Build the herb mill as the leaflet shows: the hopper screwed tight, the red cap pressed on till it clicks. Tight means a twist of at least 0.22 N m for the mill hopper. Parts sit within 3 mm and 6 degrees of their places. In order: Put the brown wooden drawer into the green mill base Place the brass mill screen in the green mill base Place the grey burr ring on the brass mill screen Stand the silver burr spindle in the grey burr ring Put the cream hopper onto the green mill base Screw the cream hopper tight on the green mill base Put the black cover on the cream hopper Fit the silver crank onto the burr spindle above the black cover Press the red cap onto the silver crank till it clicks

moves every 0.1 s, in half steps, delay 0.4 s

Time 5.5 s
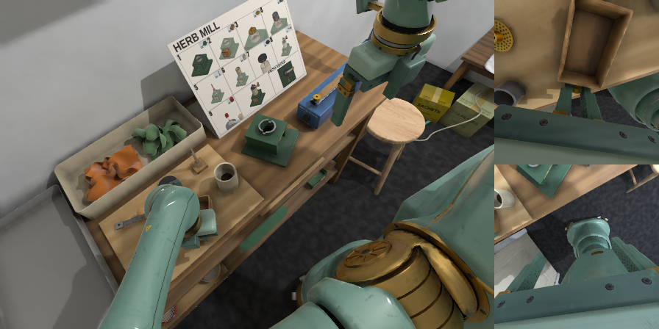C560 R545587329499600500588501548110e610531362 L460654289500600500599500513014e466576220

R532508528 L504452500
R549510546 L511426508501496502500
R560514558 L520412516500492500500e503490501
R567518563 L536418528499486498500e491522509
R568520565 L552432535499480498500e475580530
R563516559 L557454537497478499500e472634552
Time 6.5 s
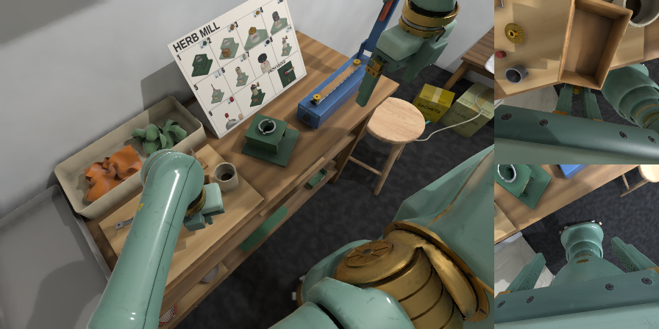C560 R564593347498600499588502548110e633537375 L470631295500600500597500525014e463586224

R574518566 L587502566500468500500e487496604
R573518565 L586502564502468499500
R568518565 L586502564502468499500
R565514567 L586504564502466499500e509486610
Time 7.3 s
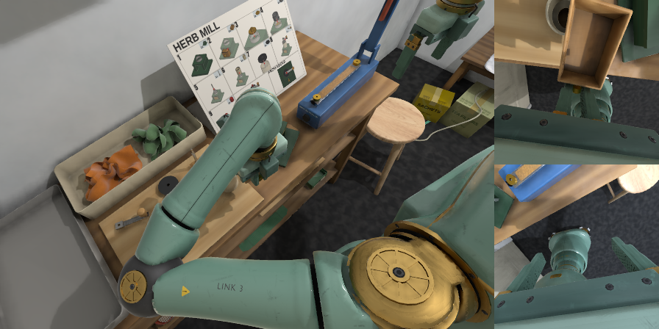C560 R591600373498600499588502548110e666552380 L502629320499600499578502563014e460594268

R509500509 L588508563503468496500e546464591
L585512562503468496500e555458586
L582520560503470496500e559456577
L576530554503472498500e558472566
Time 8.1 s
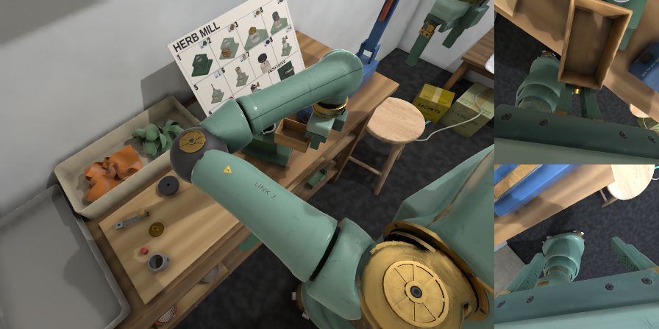C560 R601602383499600500588501548110e673556379 L537635346499600499540502591014e480579308

L485544506
L487522505
L492508502
hold
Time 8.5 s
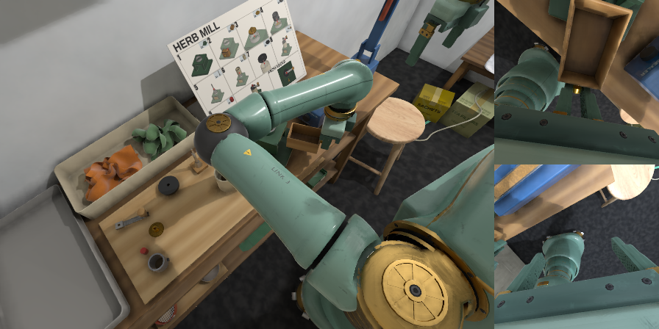C560 R601602383499600500588501548110e673556379 L542647350499600499534501594014e482588311

hold
hold
hold
hold
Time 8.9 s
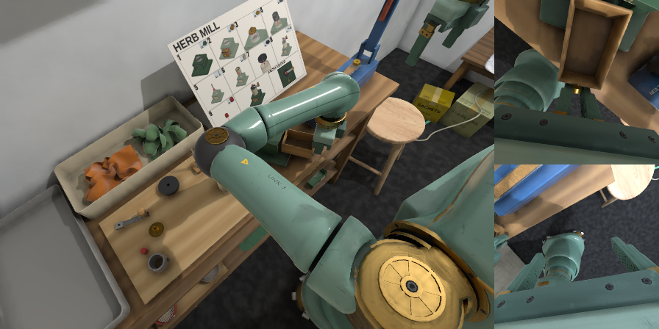C560 R601602383499600500588502548110e673556379 L540652351500600500534500594014e481590310

R501498497
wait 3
L498500501
L496502500
L494502501498498501500
L494502501
L495500503
L498500505
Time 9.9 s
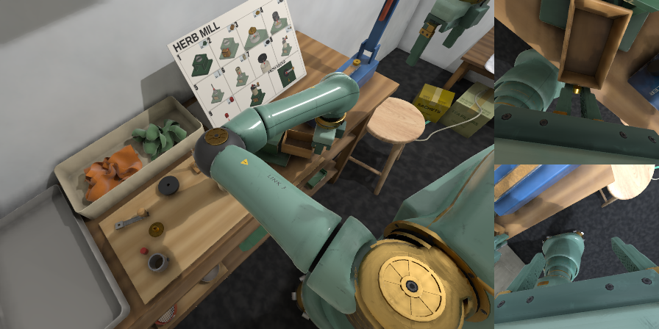C560 R601602383498600500588502548110e673556379 L539652351500600500534500594014e481591309

L501500506
L499500503
L494498501502504499500
L490498499502508499500
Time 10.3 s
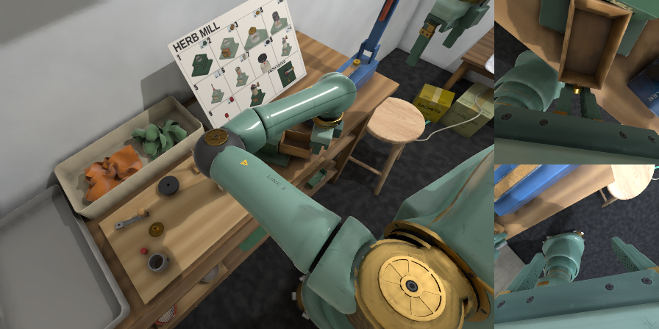C560 R601602383499600500588502548110e673556379 L538653352500600499533501594014e481591309

L489498497500508500500
L489498497501508502500
L490500499501506502500
L495500498500504500500
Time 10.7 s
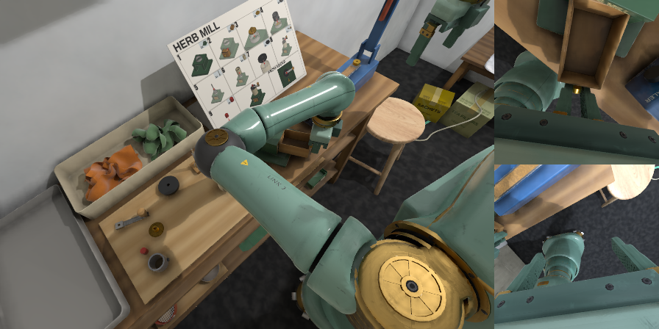C560 R601602383498600500588502548110e673556379 L537653353500600500534500594014e480591308

hold
hold
L483498503500504500500
L465498508500506500500
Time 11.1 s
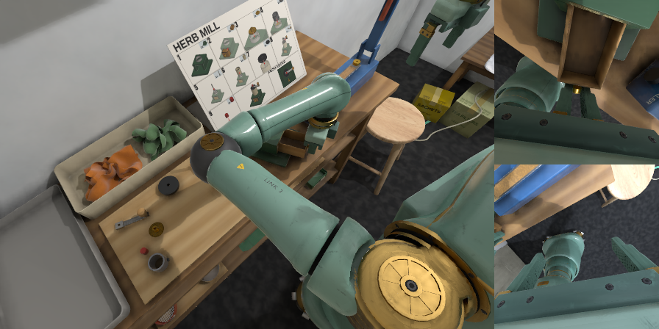C560 R601602383498600500588502548110e673556379 L535653352500600500538500592014e479592307

L452500513
L448500518
L453500519
L459500516
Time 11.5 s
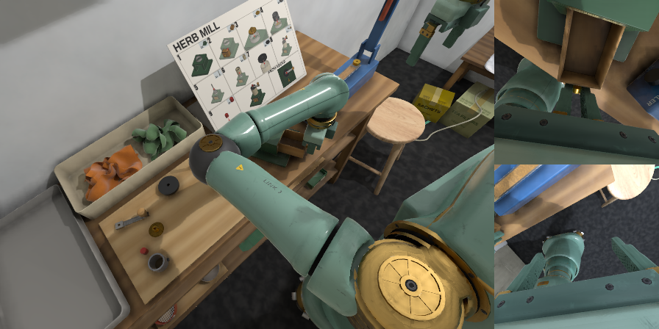C560 R601602383498600500588502548110e673556379 L532653353500600500541500591014e477592305

L470500512
L480500509
L485498506
L489498504
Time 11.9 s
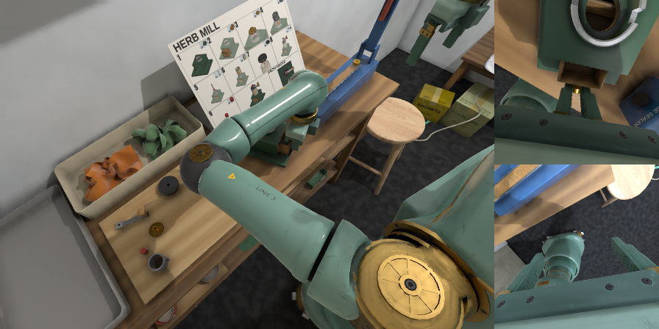C560 R601602383498600500588502548110e673556379 L522653357500600500541500591014e475592302

L494498501
hold
hold
L500500500501500502516
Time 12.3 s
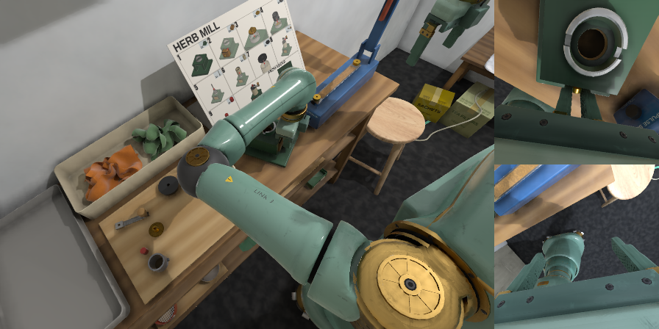C560 R601602383498600500588502548110e673556379 L518653359500600500541500591014e474592301

hold
hold
L500498500
L502496499
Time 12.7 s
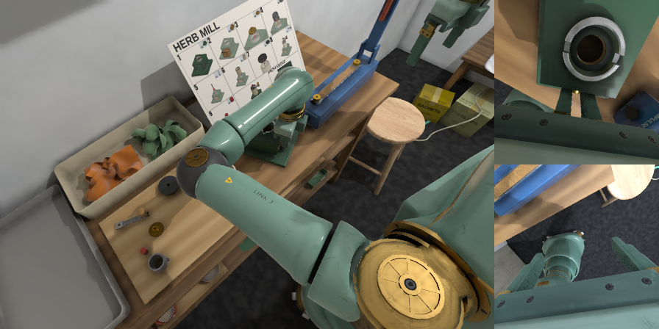C560 R601602383498600500588502548110e673556379 L517653359500600500541500591016e474592301

L505480497e501494502
L509458495e500480504
L507436496
L503424496
L492428491
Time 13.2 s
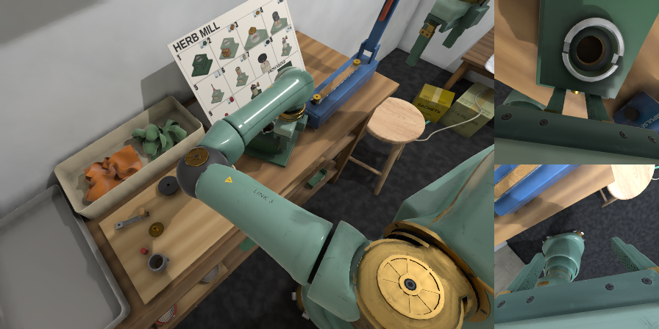C560 R601602383499600500588502548110e673556379 L517653359500600500541500591030e474592301

L478442480
L449462462
L426478445497500499516
L411492435e455506411
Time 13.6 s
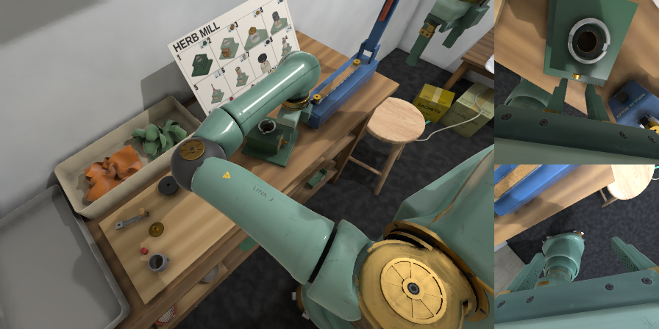C560 R601602383498600500588502548110e673556379 L518637358500600500542500591030e473582301

L404500430e456516401
L401506429
L399510430
L398512433
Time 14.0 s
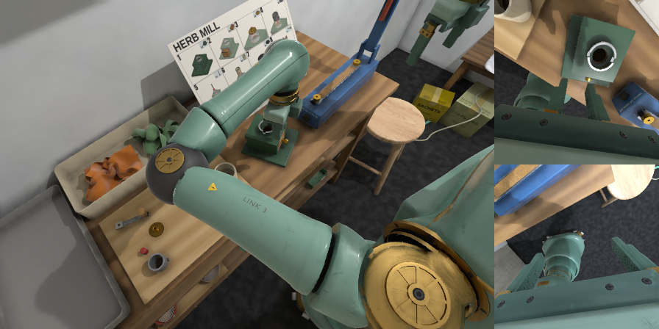C560 R601602383498600499588502548110e673556379 L506631349500600500541500591046e464579286

L401514434
L404514435
L403516433
L402514431
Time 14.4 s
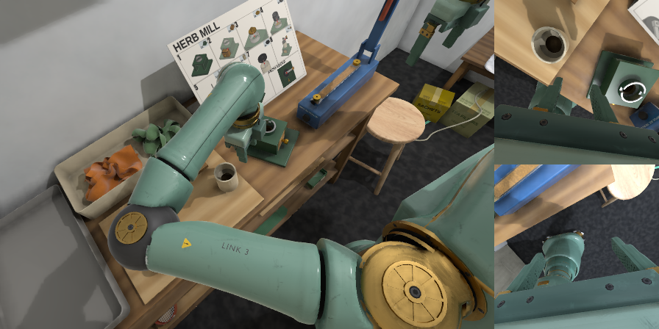C560 R601602383498600500588502548110e673557379 L484633334500600500541500591046e458583264

L403514428
L402514431
L404514435
L409514436
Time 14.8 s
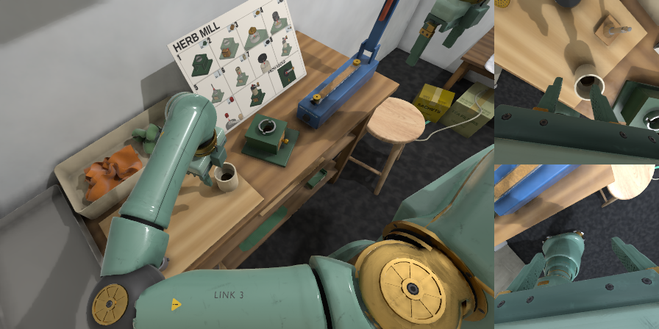C560 R601602383498600500588502548110e673557379 L460636318500600499542500591046e458585245

L417516441501498502500
L432524453
L449530467
L472528483
